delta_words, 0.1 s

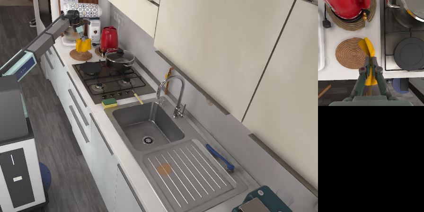R -509 959 2137, 29 94 17, 50 0 -87, 4. Base. Camera 2044, 9 59 80, 99 -15 0

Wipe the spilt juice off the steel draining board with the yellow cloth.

R right 0 tipaway 0 open 1 B499500500
